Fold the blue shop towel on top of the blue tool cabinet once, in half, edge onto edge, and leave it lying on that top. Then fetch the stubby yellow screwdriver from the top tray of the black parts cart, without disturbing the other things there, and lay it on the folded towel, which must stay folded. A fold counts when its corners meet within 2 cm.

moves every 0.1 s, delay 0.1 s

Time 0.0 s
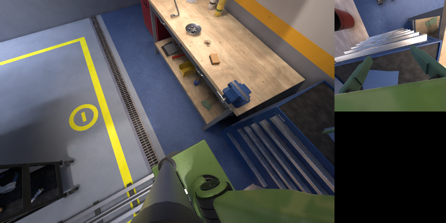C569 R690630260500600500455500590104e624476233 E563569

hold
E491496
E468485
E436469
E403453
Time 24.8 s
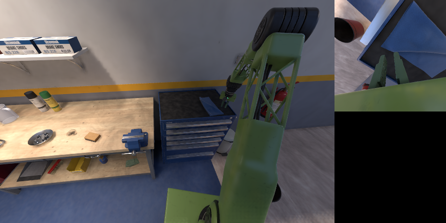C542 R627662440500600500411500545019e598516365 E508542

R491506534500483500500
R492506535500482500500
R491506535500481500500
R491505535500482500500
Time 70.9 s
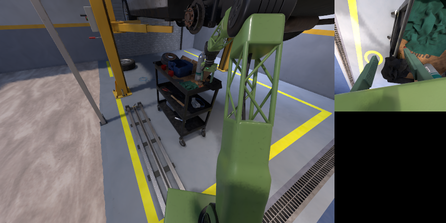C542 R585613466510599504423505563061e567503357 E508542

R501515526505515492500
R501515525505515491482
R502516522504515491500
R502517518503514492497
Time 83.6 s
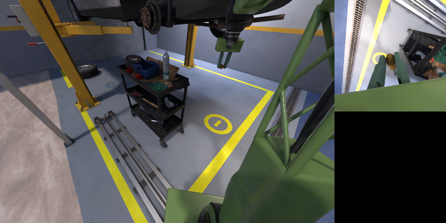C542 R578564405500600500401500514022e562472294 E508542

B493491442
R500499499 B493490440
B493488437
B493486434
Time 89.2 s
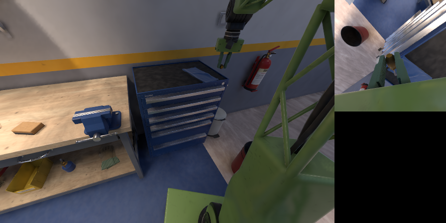C542 R578564405500600500401500514022e561472294 E508542

hold
hold
R500503507501498500500
R499508515502494499500
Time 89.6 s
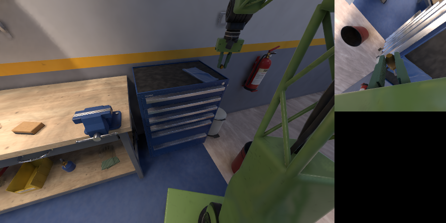C542 R578564405500600500401500514022e562472294 E508542

R499515527503490499500
R498519537505487499500
R498523545506484498500
R497524546506483498500
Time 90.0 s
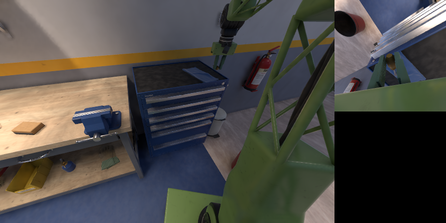C542 R577571419501600506400501497022e562474303 E508542

R498525547506483498500
R498524547507483498500
R498523544507484498500
R498524540506486498500
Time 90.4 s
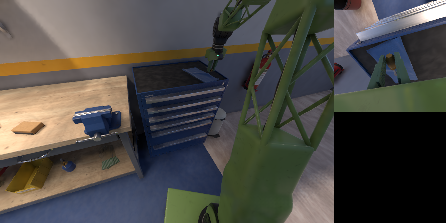C542 R576582439501599514404506471022e563480320 E508542

R499524531504491499500
R500523522502495500500
R501521514
R501519509
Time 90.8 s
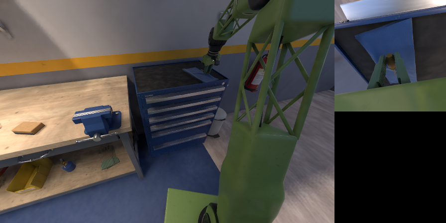C542 R576592452500598519409508460022e564486332 E508542

R501515506
R500511503
R500507501
R500504500
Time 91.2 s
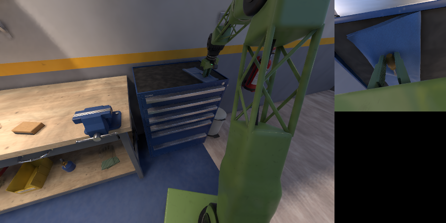C542 R576599454500598519409508460022e565489337 E508542

hold
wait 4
R499500500
hold
hold
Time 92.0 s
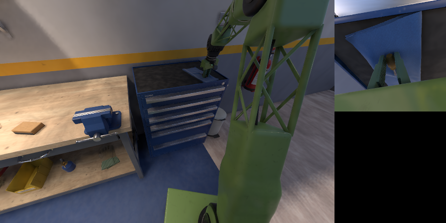C542 R576599454500598519409508460022e565489337 E508542

R500500500
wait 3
R500500500500500500510
R500499500500500500504
R501499500500500500512
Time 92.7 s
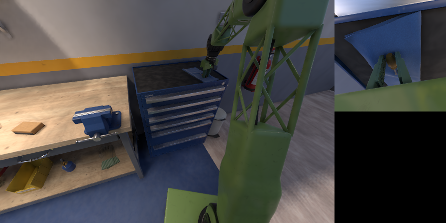C542 R576599454500598519409508460028e564489337 E508542

R501499500
hold
hold
R500499500
R500495500
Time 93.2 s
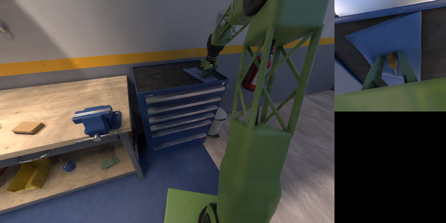C542 R576599454500598519409508460037e565489337 E508542

R500490500
R500481500
R500473499500501500507
R499469492499504500500
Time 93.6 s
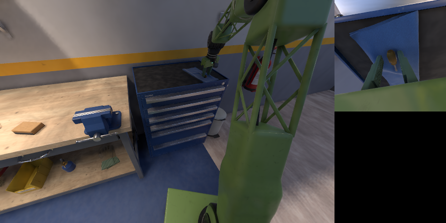C542 R576594454500598519409508460037e564488335 E508542

R498470484497508501517
R498470478495512501500
R498470473494515501515
R497470471494517502500
